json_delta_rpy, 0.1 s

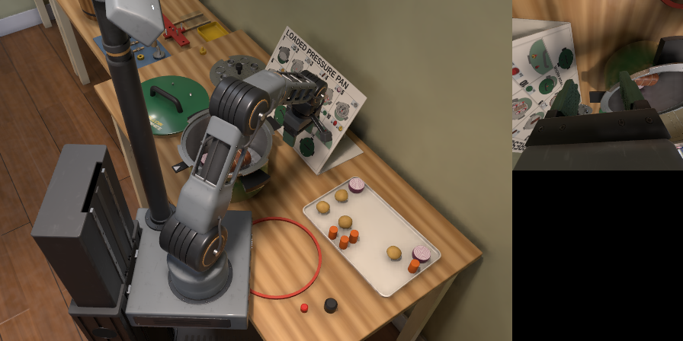R 303 421 210, -10 9 -99, -67 -74 0, 66. Base. Camera 219 -582 1254, -2 64 -77, 100 3 0

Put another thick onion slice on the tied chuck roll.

{"arm": {"position": {"x": 26.8, "y": -4.6, "z": -0.7}, "rotation": {"roll": -0.2, "pitch": -0.3, "yaw": 0.6}}}
